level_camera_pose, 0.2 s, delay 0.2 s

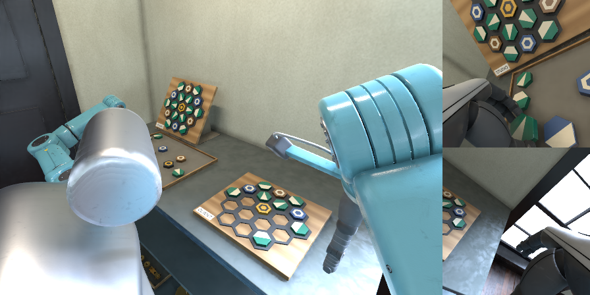R 191 255 222, 0 100 0, 83 0 56, 96, tips 15 -12 123, 21 106 124, 4 106 125. L -392 493 1023, 0 100 0, -19 0 -98, 39, tips 15 -19 124, 21 -73 125, 4 -73 125. Base. Camera 550, 1 46 89, 100 -3 0
R548564306500600500583500556096t500500500i500500500m500500500 L402623506500600500481500402039t500500500i500500500m500500500 B500500500

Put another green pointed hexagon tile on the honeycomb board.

R548564305500600500583500556096 L418621493500600500470500405025t501486498i500509498m500505499
